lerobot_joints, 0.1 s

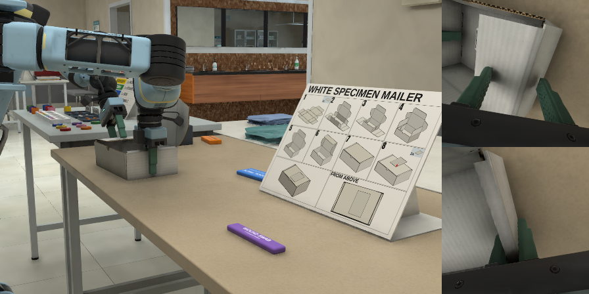R joints 111 25 -106 100 83 -73 77, 468 -91 24, 0 0 -100, 0 -100 0, 9. L joints 124 47 -121 109 -65 38 -137, 469 134 78, 0 -56 -83, 0 83 -56, 62. Torso joints 422. Base. Camera -137 -1355 331, 54 82 -17, 83 -55 0
{"right_j1.pos": 110.6, "right_j2.pos": 25.4, "right_j3.pos": -105.8, "right_j4.pos": 100.1, "right_j5.pos": 82.7, "right_j6.pos": -73.4, "right_j7.pos": 76.6, "right_grip.pos": 8, "left_j1.pos": 124.4, "left_j2.pos": 46.8, "left_j3.pos": -121.0, "left_j4.pos": 108.6, "left_j5.pos": -65.1, "left_j6.pos": 37.9, "left_j7.pos": -136.7, "left_grip.pos": 57, "t1.pos": 422.2, "forward.pos": 0.0, "left.pos": 0.0, "turn_left.pos": 0.0}

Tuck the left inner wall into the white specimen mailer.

{"right_j1.pos": 110.1, "right_j2.pos": 25.5, "right_j3.pos": -106.0, "right_j4.pos": 99.9, "right_j5.pos": 82.6, "right_j6.pos": -72.9, "right_j7.pos": 76.3, "right_grip.pos": 6, "left_j1.pos": 127.2, "left_j2.pos": 43.3, "left_j3.pos": -124.0, "left_j4.pos": 108.7, "left_j5.pos": -69.4, "left_j6.pos": 39.0, "left_j7.pos": -130.3, "left_grip.pos": 49, "t1.pos": 421.9, "forward.pos": 0.2, "left.pos": 0.0, "turn_left.pos": 0.0}
